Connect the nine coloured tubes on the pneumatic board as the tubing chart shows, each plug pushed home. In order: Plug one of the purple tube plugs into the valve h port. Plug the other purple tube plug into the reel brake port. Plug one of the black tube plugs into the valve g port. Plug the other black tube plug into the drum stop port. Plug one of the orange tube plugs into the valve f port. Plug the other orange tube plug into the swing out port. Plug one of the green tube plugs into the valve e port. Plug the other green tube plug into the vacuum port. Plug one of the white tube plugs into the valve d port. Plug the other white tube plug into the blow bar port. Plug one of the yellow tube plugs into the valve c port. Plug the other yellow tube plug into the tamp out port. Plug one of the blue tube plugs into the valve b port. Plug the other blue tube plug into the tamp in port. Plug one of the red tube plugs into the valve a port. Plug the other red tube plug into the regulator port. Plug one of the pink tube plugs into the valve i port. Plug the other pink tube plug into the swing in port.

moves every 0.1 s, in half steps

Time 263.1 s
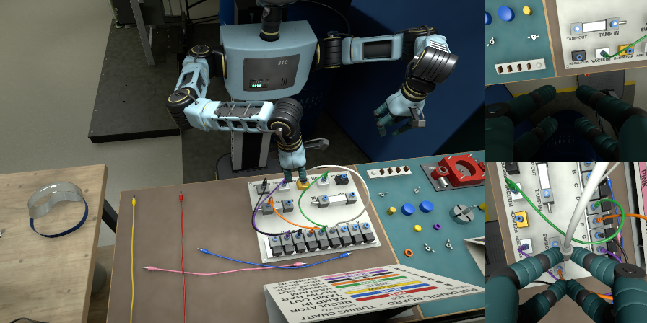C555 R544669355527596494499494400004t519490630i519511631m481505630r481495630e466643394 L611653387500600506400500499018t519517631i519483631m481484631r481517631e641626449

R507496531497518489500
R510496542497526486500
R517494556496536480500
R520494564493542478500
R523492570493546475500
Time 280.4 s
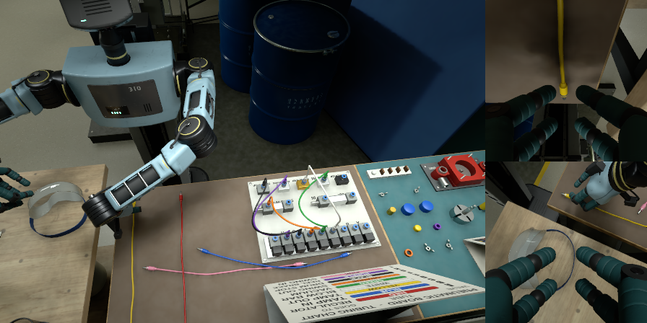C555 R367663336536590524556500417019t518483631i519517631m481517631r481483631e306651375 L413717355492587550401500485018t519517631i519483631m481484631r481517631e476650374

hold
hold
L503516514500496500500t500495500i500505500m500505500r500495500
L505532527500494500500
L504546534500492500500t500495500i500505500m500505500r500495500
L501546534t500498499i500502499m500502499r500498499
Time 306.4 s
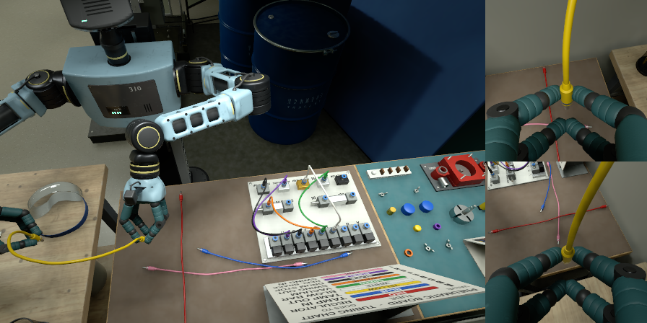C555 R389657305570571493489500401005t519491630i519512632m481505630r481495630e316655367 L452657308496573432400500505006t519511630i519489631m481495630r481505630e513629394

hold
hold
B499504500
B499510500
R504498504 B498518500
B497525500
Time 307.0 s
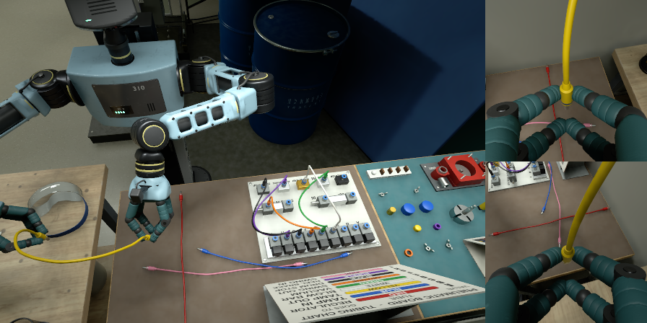C555 R393657306571570493489501401005t519491630i519512632m481505630r481495630e319655368 L456657309497573432400500505006t519511630i519489631m481495630r481505630e517629395

L509500505 B495533500
B494540500
B494546500
B493551500
B492556500
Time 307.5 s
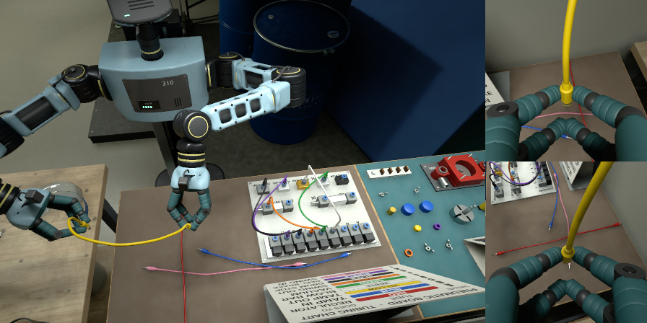C555 R416657313571571493489501401005t519491630i519512632m481505630r481495630e340655374 L479657316496573432400500505006t519511630i519489631m481495630r481505630e537629401

B492562499
B491566499
Rt500522488i500462472 B491569500
B490571500
B490573500
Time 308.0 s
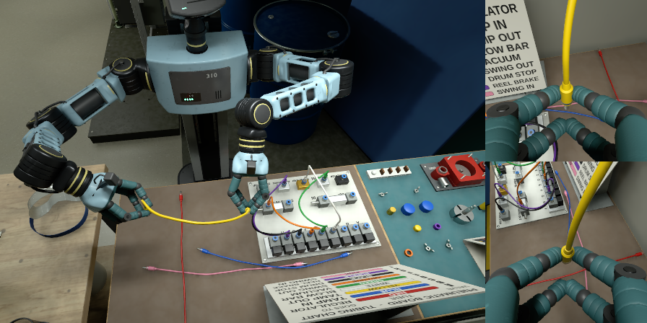C555 R450657324570571492489501401005t519491630i519512631m481505630r481495630e373655385 L513657326496573432400500506006t519511630i519489631m481495630r481505630e570629411

B490575500
B490575500
B490574499
B490573500
B490571500
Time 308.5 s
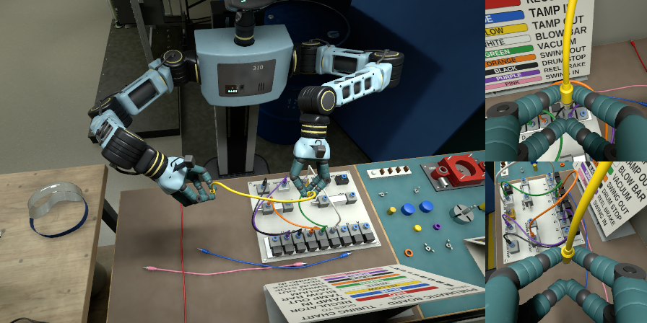C555 R488657335570571492489500401005t519491630i519512631m481505630r481495630e410655396 L551657338496573432400500506006t519511630i519489631m481495630r481505630e608629422

B490568500
B491564499
B492560500
B493555500
B494549500
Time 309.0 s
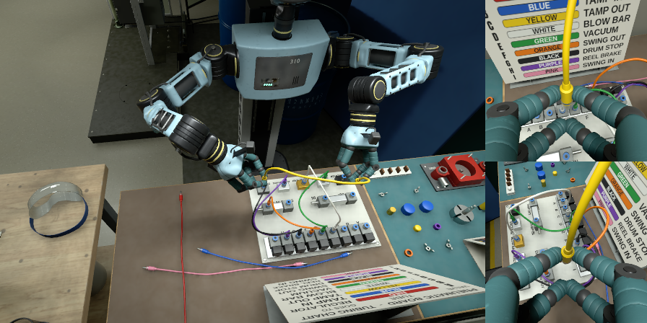C555 R518657344570571492489500401005t519491630i519512631m481505630r481495630e442655406 L581657347496573432400500506006t519511630i519489631m481495630r481505630e639629432

B494543500
L496498502 B495537500
B496530500
B497522500
B498515500
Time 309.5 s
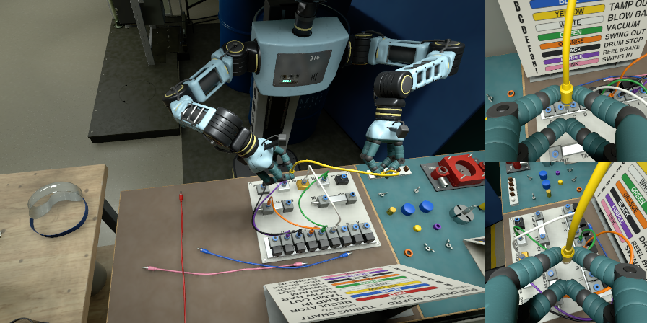C555 R534657349570571492489500401005t519491630i519512631m481505630r481495630e459655411 L597657352496573432400500506006t519511630i519489631m481495630r481505630e657629437

hold
hold
hold
hold
hold
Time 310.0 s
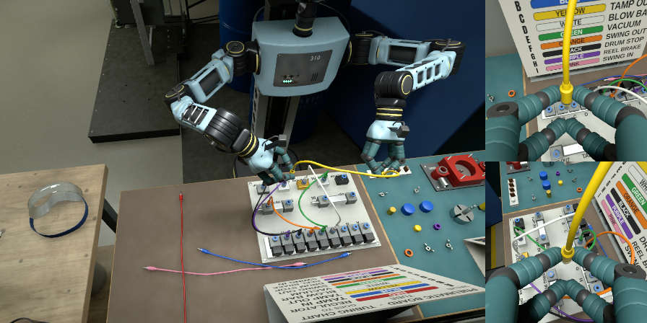C555 R534657349571570492489501401005t519491630i519512631m481505630r481495630e461655411 L597657352496573432400500506006t519511630i519489631m481495630r481505630e658629438

hold
hold
hold
hold
R502502504500506500500 L499512499497500500500
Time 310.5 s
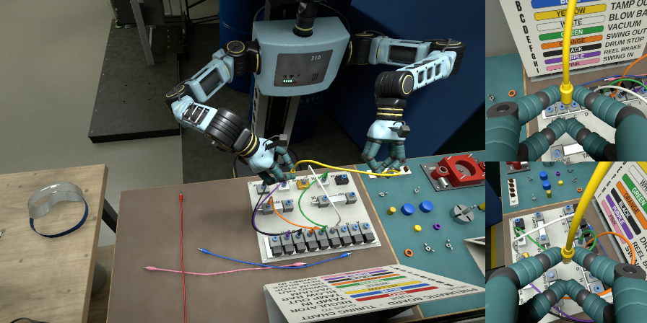C555 R534657349570571492489501401005t519491630i519512631m481505630r481495630e461655411 L597657352496573432400500506006t519511630i519489631m481495630r481505630e658629438

R505504507500514500500 L500530494492500500500
R507512510500526500500 L501560484486500501500
R510516512499536501500 L499586477480500501500
R513520515500544500500 L497606470475500501500
R515522516500548500500 L496618466472500501500t500487494i499521489m500517490r500482490
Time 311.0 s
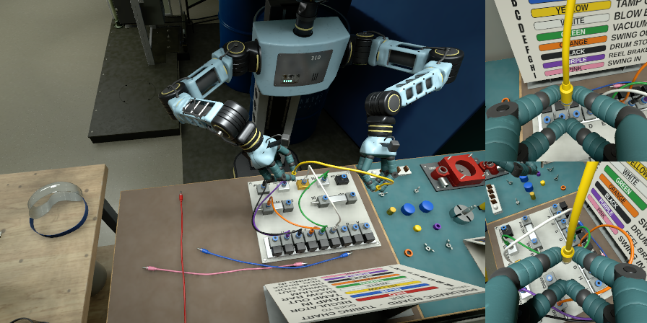C555 R536660351567571477468500405005t519491630i519512631m481505630r481495630e457656415 L597671347497565424400501505006t519511630i519489631m481495630r481505630e660634436

R515524516500550500500 L494622465472500501500t500485493i499524487m500521488r500479488
R516522515499548499500 L492622468475500501500t500483492i499527484m500524485r500476485
R515518514499538499500 L486612474477502501500t500481490i499530481m500527482r500473482
R512512511499528499500 L481598480483502501500t500479489i499533478m500529479r500471479e479558475
L475582488489502500500t500478488i499535476m500530478r500469477e473546476
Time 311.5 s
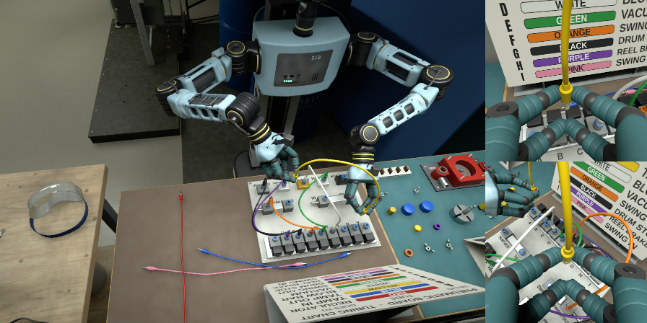C555 R538664352558571459443500418005t519491630i519512631m481505630r481495630e452657419 L595693340496553415400501505005t519511630i519489631m481495629r481505630e658648432

L471568493i499535476
L474550498i499535476
L482536499t500480490i499532479m500528481r500472481
L489520500t500486494i499524487m500520488r500480488
Lt500491497i499517492m500513493r500487493
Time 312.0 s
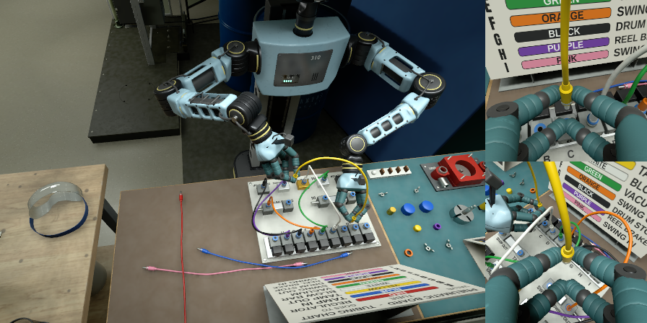C555 R538665352557571458441500419005t519491630i519512631m481505630r481495630e452657419 L590702339496551414400501506006t519511630i519489631m481495629r481505630e654653428

Li499517491
L500498503t500490496i499517492r500486493
Li499517492
hold
L502504510
L502512524
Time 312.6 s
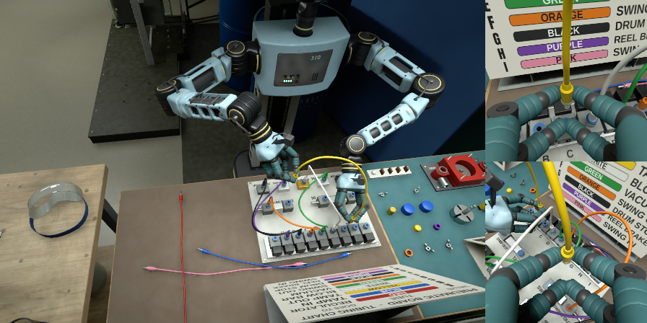C555 R538665352557571458441500419005t519491630i519512631m481505630r481495630e452657419 L590703340496551414400501506006t519512630i519489631m481495630r481505630e654654428

L503528532499498501500
L503546535
L504554520
L501548499
L499532480
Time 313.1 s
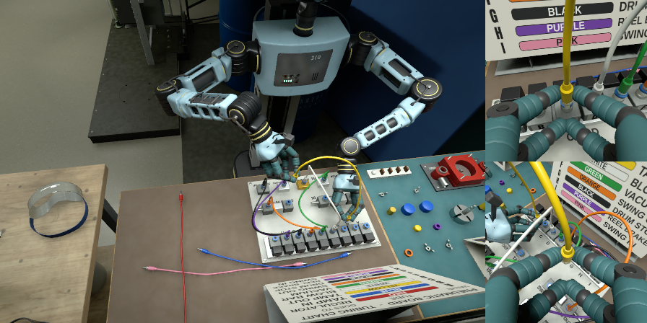C555 R538665352557571458441500419005t519491630i519512631m481505630r481495630e452657419 L590711343496551414400501505006t519512630i519489631m481495630r481505630e655658429

L499518475
Rt500522489i500461471 L499506477t500488495i499519491m500516492r500484492
L500502489t500489496i499517492m500514493r500486493
L501504496i499517492
L501512501i499517492
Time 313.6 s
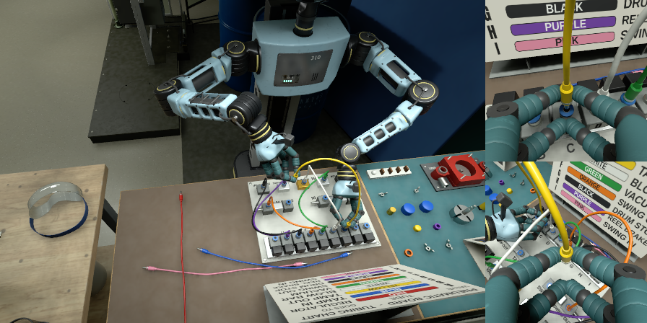C555 R538665352557571458441500419005t519490631i519511631m481505630r481495630e452657419 L590713339496551414400501505006t519512631i519489631m481495630r481505630e652660428

L500514503i499517492
Ri500463472
hold
L501502501t500488494i499519490m500516491r500484491
L501502501t500486493i499522488m500519489r500481489
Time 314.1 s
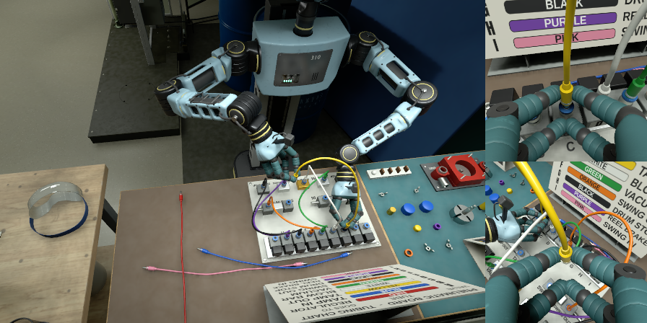C555 R538665352557570458441500419005t519489631i519510631m481505630r481495630e452657419 L590715340496550414400501505006t519511630i519489631m481495630r481505630e652661428

Lt500484492i499526485m500522486r500477486
L501502501503500500500t500481490i499531481m500527482r500473482
L501504501510502501500t500479489i499534478m500529479r500470479
L501506501518502501500t500478488i499535476m500531478r500469477e493476493
L500510503520500499500i499535476
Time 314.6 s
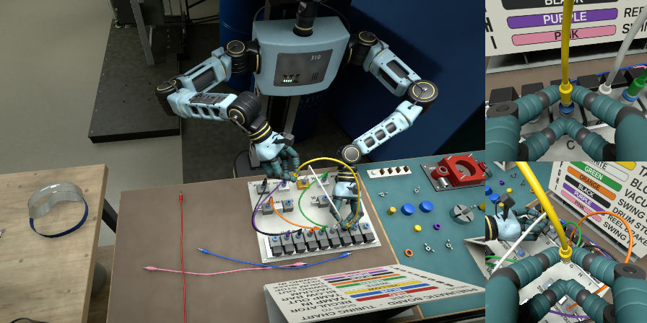C555 R538665353557570458441500419005t519489631i519510631m481505630r481495630e452657419 L590715339495555417400500506005t519510630i519489631m481495629r481505630e652660427

L500516503517500499500i499535476
Rt500524487i500464473 L500520503513500498500
L502526504
L502530504
L501500499500500500500
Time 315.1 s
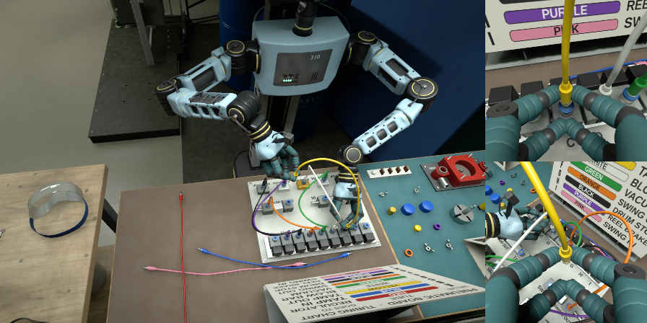C555 R538664353558570458441500419005t519489631i519510631m481505630r481495630e452657419 L590715339496559419400501505005t519510630i519489631m481495629r481504629e651657426

hold
hold
hold
hold
hold
hold
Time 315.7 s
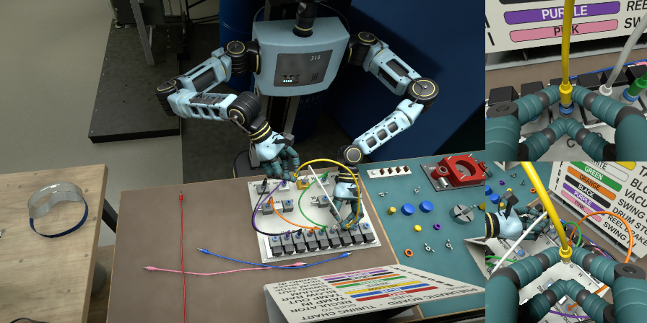C555 R538664352557570458441500419005t519489631i519510631m481505630r481495630e452657419 L590715339496559419400501506005t519510630i519489631m481495629r481505629e651657426

L501498501
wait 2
Ri500464474
hold
Lt500481490i500532480m500528481r500473481
Lt500486494i500524487m500520488r500480488
Lt500491496i500517491m500513493r500487493
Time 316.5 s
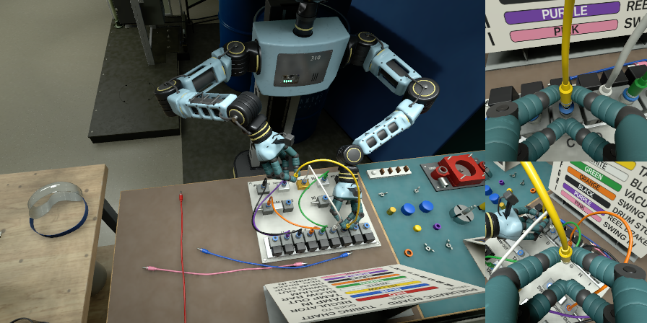C555 R538665352557570458441500419005t519489631i519510631m481505630r481495630e452657419 L590715339496559419400501505006t519511630i519489631m481495630r481505630e651657426

Lt500488495i500521489m500517491r500483491
L501496501508500500500r500483490
L501492501525500499500t500490496i500517492m500514493r500486493
L501492501533500500500t500488494i500521489m500517490r500483490
L500492503t500485493i500524487m500521488r500479488
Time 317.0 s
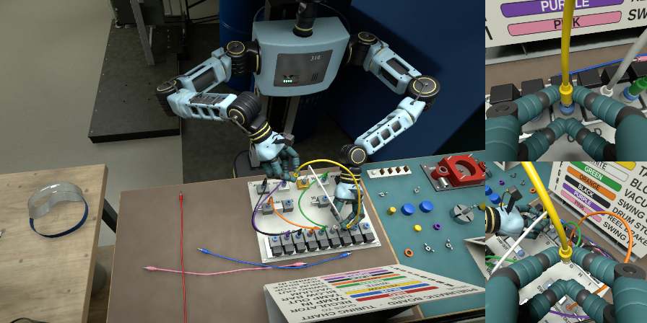C555 R538665352557570458441500419005t519489631i519510631m481505630r481495630e452657419 L590714339496568427400500505006t519511630i519489631m481495630r481505630e650655426

Lt500483492i500528484m500524485r500476485
Lt500481490i500531481m500527482r500473482
Lt500486493i500523487m500520488r500480488
Lt500490496i500517492m500513493r500486493
Lt500492497i499515493m500512494r500488494
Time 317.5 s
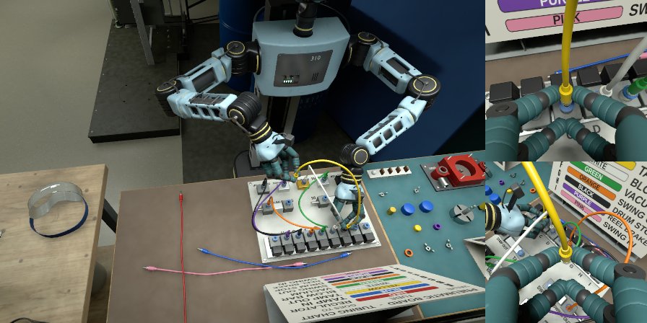C555 R538665352557571458441500419005t519489631i519510631m481505630r481495630e452657419 L590714339496570429400500506006t518511630i519489631m481494630r481505630e649653426

Lt500494498i499513495m500509496r500491496
Lt500493497i499513494r500490495
Lt500490496i499517492m500513493r500487493
Lm500514493r500486493
Li499518492
Rt500525486i501464475 Li499517492
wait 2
L500500503
L502504504
L500508506501500499500
L500514506
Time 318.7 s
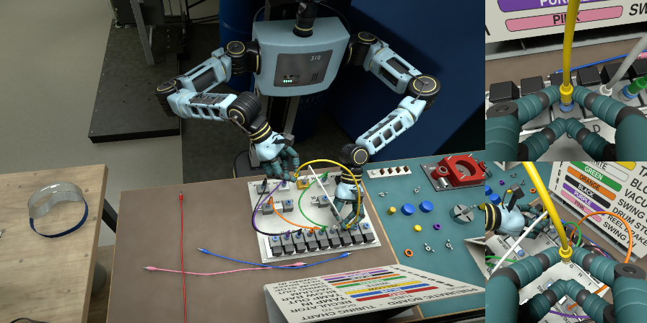C555 R538665352557570458441500419005t519489631i519510631m481505630r481495630e452657419 L590714340496570429400500506006t519511630i519489631m481494630r481505630e649653426

L500518506t500488495i499519490m500516491r500484491
L502520504t500486494i499523488m500519489r500481489
L502520504t500484492i499526486m500523486r500478486
L500524503t500482490i499529483m500525483r500475483
L501528501t500480489i499532480m500528480r500472480
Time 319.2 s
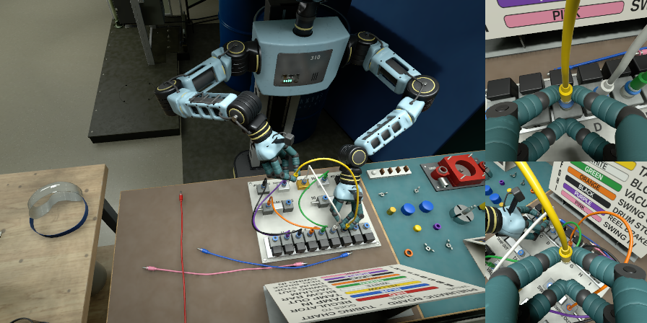C555 R538664353557570458441500419005t519489631i519510631m481505630r481495630e452657419 L590716340496570428400501506005t519510629i519489631m481495629r481505630e649654425

L501530501t500478488i499535477m500531478r500469478
L501530501t499479489
L500530500i500535476r500469477
L501530499m500529479
L501502499500500500500
